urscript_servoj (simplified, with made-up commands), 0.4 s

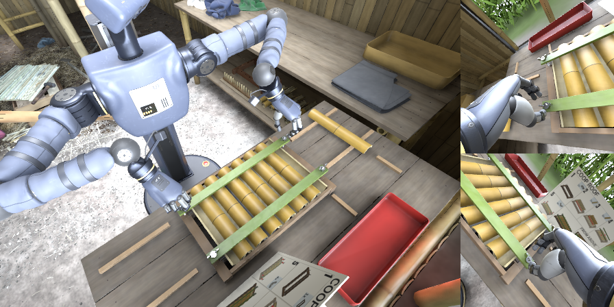R joints 91 47 -88 131 59 -74 64, 449 -91 899, 0 0 -100, 91 41 0, 28, tips 16 25 124, 24 69 125, 6 69 124, -10 40 66, -21 39 59. L joints -12 98 12 138 58 -76 80, 416 359 899, 0 0 -100, -91 -41 0, 30, tips 16 -25 124, 23 -69 125, 6 -69 124, -10 -40 66, -21 -39 59. Torso joints 580. Base. Camera 840 -104 1552, -55 29 -79, 54 84 -7
right: servoj([1.5815, 0.8266, -1.5305, 2.2946, 1.0363, -1.2913, 1.1220])
right: rq_move(179)
right: set_thumb([0.016, 0.025, 0.124])
right: set_index([0.024, 0.069, 0.125])
right: set_middle([0.006, 0.069, 0.124])
right: set_ring([-0.010, 0.040, 0.066])
right: set_little([-0.021, 0.039, 0.059])
left: servoj([-0.2141, 1.7041, 0.2143, 2.4113, 1.0170, -1.3237, 1.4014])
left: rq_move(176)
left: set_thumb([0.016, -0.025, 0.124])
left: set_index([0.023, -0.069, 0.125])
left: set_middle([0.006, -0.069, 0.124])
left: set_ring([-0.010, -0.040, 0.066])
left: set_little([-0.021, -0.039, 0.059])
set_torso([0.580])
set_base([0.000, 0.000, 0.0000])

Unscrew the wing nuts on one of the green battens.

right: rq_move(172)
right: set_thumb([0.015, 0.024, 0.124])
right: set_index([0.024, 0.070, 0.125])
right: set_middle([0.006, 0.069, 0.125])
right: set_little([-0.021, 0.040, 0.059])
left: rq_move(174)
left: set_thumb([0.015, -0.025, 0.125])
left: set_index([0.024, -0.070, 0.126])
left: set_middle([0.006, -0.070, 0.125])
left: set_ring([-0.010, -0.041, 0.066])
left: set_little([-0.021, -0.039, 0.060])
set_base([0.000, 0.000, -0.0002])
